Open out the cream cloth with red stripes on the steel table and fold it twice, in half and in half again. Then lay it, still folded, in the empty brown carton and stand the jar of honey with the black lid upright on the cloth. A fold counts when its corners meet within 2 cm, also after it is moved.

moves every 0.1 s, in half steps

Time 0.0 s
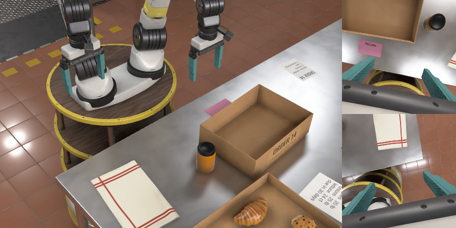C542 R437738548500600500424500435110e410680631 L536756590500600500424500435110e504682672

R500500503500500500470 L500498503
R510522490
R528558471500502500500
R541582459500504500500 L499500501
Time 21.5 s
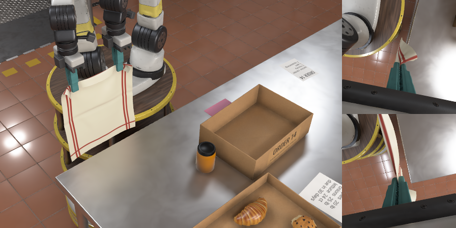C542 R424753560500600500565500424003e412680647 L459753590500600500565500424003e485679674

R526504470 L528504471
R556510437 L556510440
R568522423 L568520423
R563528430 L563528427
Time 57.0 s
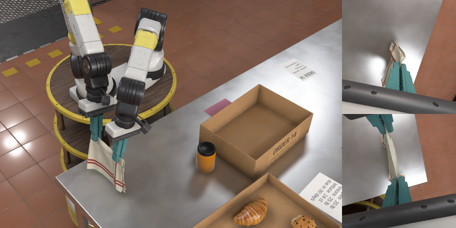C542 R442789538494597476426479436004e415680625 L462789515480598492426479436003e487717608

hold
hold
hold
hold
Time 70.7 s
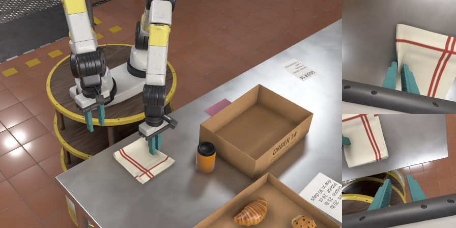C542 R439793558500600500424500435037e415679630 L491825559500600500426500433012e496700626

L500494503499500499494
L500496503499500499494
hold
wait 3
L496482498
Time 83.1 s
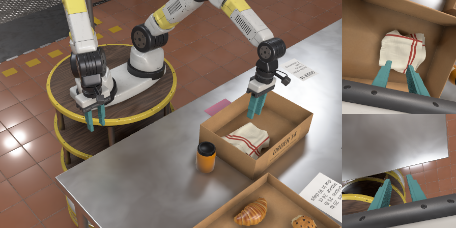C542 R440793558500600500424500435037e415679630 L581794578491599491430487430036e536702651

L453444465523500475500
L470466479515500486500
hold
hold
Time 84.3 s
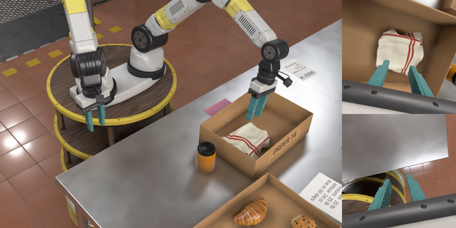C542 R440793558500600500424500435037e415679630 L583799579480596481432473432046e539703652

L529544525474500525500
L530542526475500526500
L529542525475500523500
L518544513480500519500
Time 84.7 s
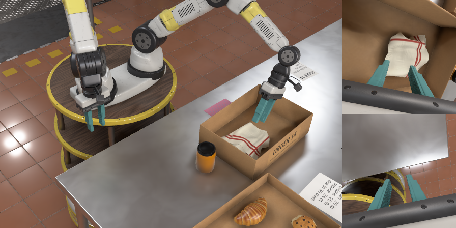C542 R440793558500600500424500435037e415679630 L590808584464586464439449440046e552712660

L506546503484498515500
L495540494491500508500
L486530491497500503500
L485522490
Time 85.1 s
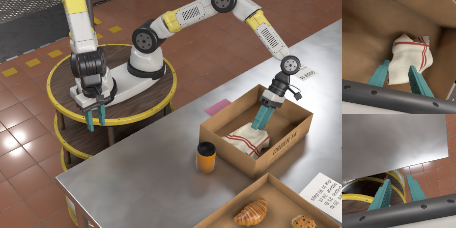C542 R440793558500600500424500435037e415679630 L589817582459582459442442442046e558719661

L489518494
L493510496
hold
hold
hold
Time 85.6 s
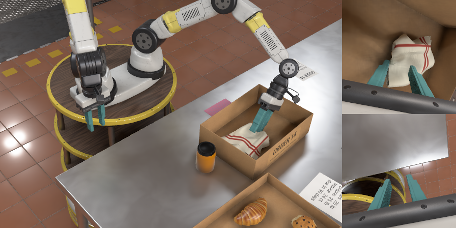C542 R440793558500600500424500435037e415679630 L588819581459582460442443442046e558720661

R499500501 L500502503510500490500
L500504503520500481500
L499502501523500475500
L500504503523500475500
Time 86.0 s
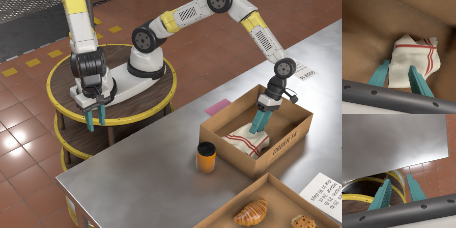C542 R440793558500600500424500435037e415679630 L588820582469590470436457436046e553715656

L500504503523500475500
L501504504523500475500
L501506504523500475500
L500508503523500478500
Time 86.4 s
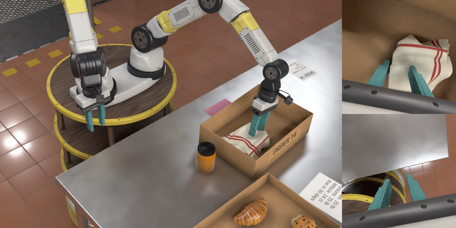C542 R440793558500600500424500435037e415679630 L589821582486598486430481431046e544711647

L500508503523500478500
L500508503519500479500
L499508501512500486500
L499508501
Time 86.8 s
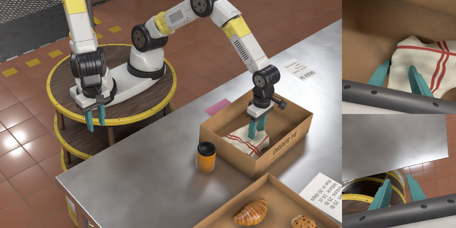C542 R440793558500600500424500435037e415679630 L589823582500600499429500429046e538710639

L500506503
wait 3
L500502503500500500476
hold
hold
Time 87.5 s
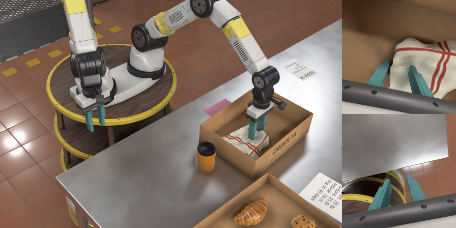C542 R440793558500600500424500435037e415679630 L589823582500600500429500429046e538711639

hold
hold
hold
L498502504
hold
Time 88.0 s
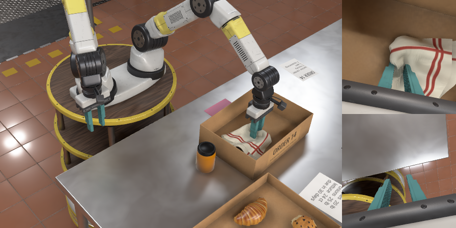C542 R440793558500600500424500435037e415679630 L589823582500600500429500429022e538711639

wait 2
L500500503500500500490
L500498503500500500490
L498496504500500500490
hold
L499496501
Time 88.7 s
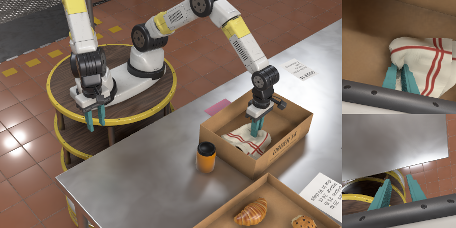C542 R440793558500600500424500435037e415679630 L589823582500600500429500429013e538710639

L500496500500500500494
L499498501500500500494
hold
L499498501
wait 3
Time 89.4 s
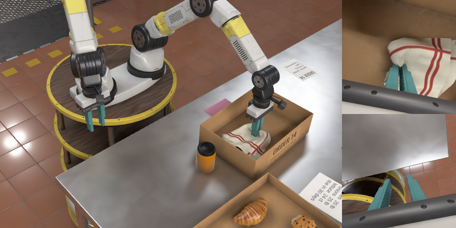C542 R440793558500600500424500435037e415679630 L589823582500600500429500429006e538710639

L501480504
L503460506
L504444507
L504434507
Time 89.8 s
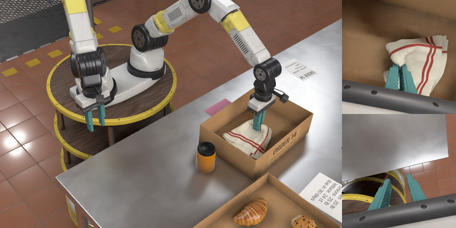C542 R440793558500600500424500435037e415679630 L590814583500600500429500429006e536707642

L507428510
L509424513
L518426519
L525432526
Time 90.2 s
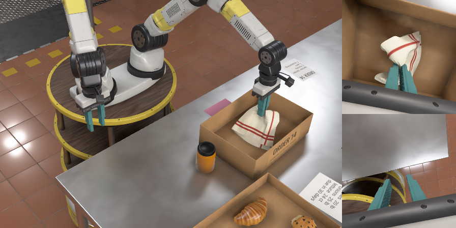C542 R440793558500600500424500435037e415679630 L593798586500600500429500429006e534703646

L531440536
L536444541
L540450542
L540458542
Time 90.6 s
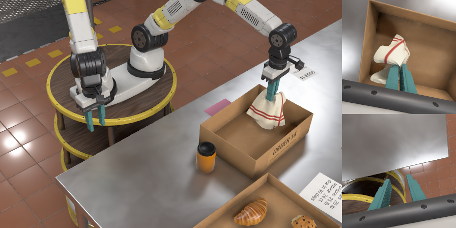C542 R440793558500600500424500435037e415679630 L601786595500600500429500429006e535701651

L537472539
L531484534
L523492528
L518496522
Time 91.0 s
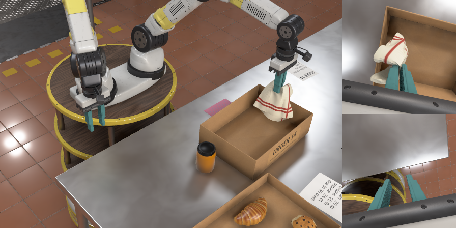C542 R440793558500600500424500435037e415679630 L607783601500600500429500429006e538702654

L509498513
hold
L499498501
hold
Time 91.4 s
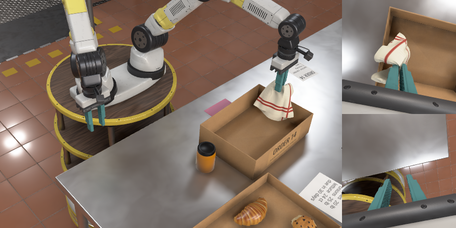C542 R440793558500600500424500435037e415679630 L609783602500600500429500429006e538702654

hold
hold
hold
hold
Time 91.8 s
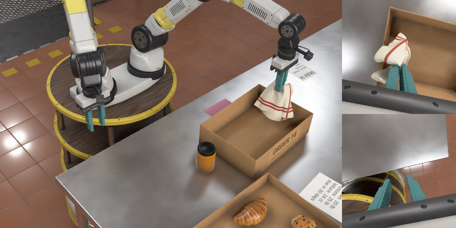C542 R440793558500600500424500435037e415679630 L609783602500600500429500429006e538702654

hold
hold
hold
hold
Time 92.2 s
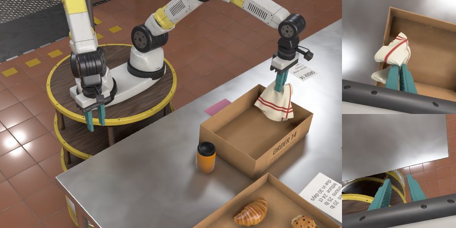C542 R440793558500600500424500435037e415679630 L609783602500600500429500429006e538702654

hold
hold
hold
hold
hold
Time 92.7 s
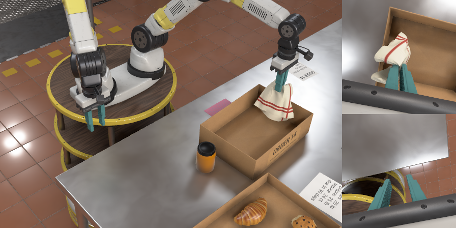C542 R440793558500600500424500435037e415679630 L609783602500600500429500429006e538702654

hold
hold
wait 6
L497510500512500489500
L496522498523500478500
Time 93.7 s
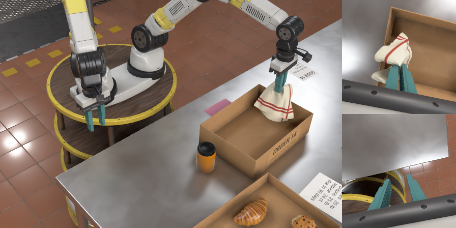C542 R440793559500600500424500435037e415679630 L609784602503600503430504429006e537702653

L493528496525502474500
L494526500525500474500
L494526500526500473500
L494526497526500473500
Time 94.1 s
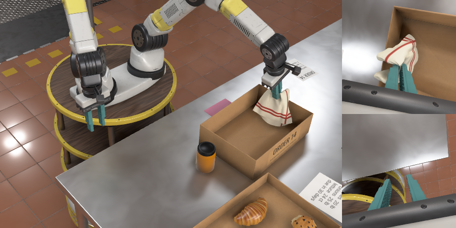C542 R440793558500600500424500435037e415679630 L608791601525594524434535434006e531702645

L492524494526500473500
L489520491525500474500
L478520482520500481500
L468520472513500488500
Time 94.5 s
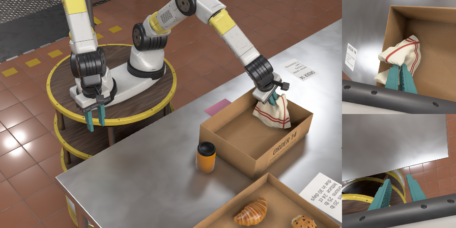C542 R440793558500600500424500435037e415679630 L604796598539583539441555441006e524705633

L461526465
L459534462503500497500
L456542462
L455550460
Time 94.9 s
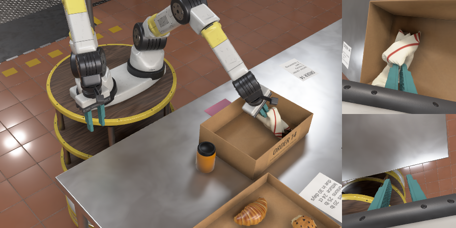C542 R439793558500600500424500435037e415679630 L595805589541581541442558442006e520709625

L456556459497500503500
L457556460496500504500
L461550465496500504500
L467542471496500504500
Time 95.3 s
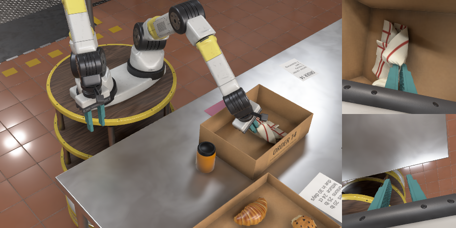C542 R440793558500600500424500435037e415679630 L587815581539583539441556441006e518715619

L478530479
L485518487496500501500
L492508494
hold
